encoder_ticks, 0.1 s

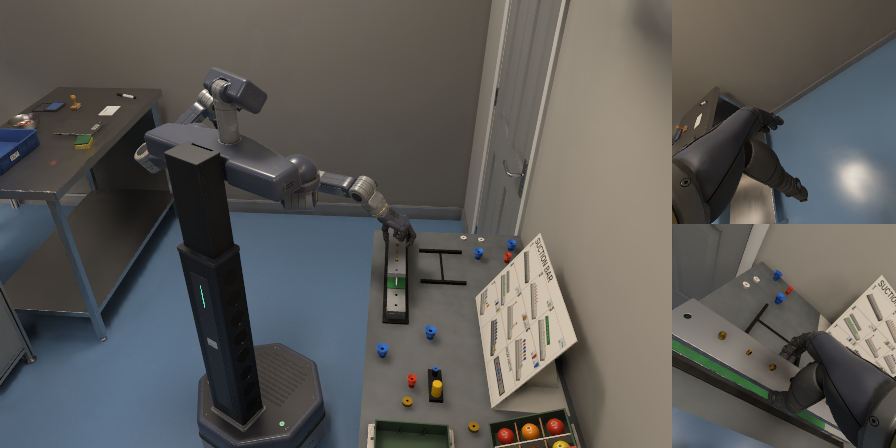R joints -36 71 94 131 -52 -68 -35, 330 -415 952, 1 -2 -100, 48 -88 2, 50, tips 15 15 125, 24 79 126, 6 80 125, -10 43 56, -22 41 51. L joints 85 76 -60 109 56 -98 43, 426 450 1072, 0 0 -100, -82 -57 0, 96, tips 15 12 123, 21 -106 124, 4 -106 125, -13 -107 122, -28 -104 102. Torso joints 577. Base. Camera -975 -1103 2023, 67 48 -56, 57 -82 -2
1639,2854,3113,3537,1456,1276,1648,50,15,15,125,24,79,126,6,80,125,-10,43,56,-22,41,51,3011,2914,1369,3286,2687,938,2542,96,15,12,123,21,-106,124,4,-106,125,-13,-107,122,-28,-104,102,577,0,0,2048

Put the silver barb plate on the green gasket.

1655,2851,3120,3535,1479,1263,1630,35,18,53,114,23,59,122,6,61,119,-10,43,56,-21,41,51,3011,2914,1369,3286,2687,938,2541,96,15,12,123,21,-106,124,4,-106,125,-13,-107,122,-28,-104,102,578,0,0,2048
